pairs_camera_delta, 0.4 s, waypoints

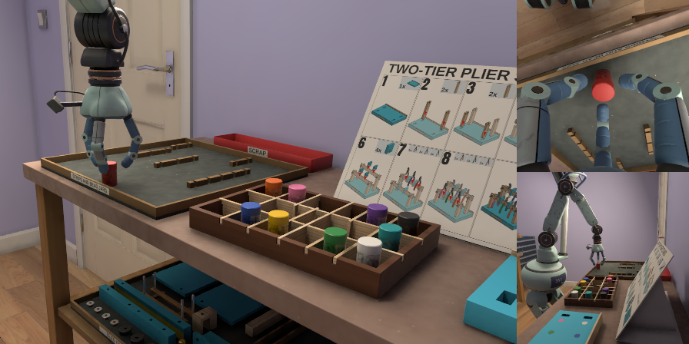R -293 -20 903, -4 97 26, 2 -26 97, 46, tips 0 -30 146, 27 16 146, -27 15 147. Base. Camera 280, 4 -96 -26

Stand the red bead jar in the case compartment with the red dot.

position x=-1 y=+1 z=+1 rotation rx=+0.0 ry=+0.0 rz=+0.0 grip=-8 thumb thumb_x=+0 thumb_y=+4 thumb_z=+0 index index_x=-3 index_y=-2 index_z=+0 middle middle_x=+5 middle_y=-2 middle_z=+0
